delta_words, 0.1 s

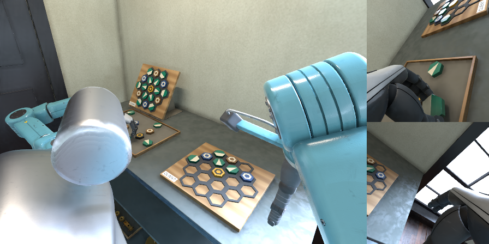R 190 254 222, 0 100 0, 83 0 56, 96, tips 15 -12 123, 21 106 124, 4 106 125. L -266 504 814, 0 100 0, -98 0 -22, 39, tips 15 -20 125, 21 -74 126, 4 -74 126. Base. Camera 550, 1 46 89, 100 -3 0

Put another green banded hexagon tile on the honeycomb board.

L right 11 up 11 near 10 tipaway 0 close 15t501486498i500509499m500505499 B500500500
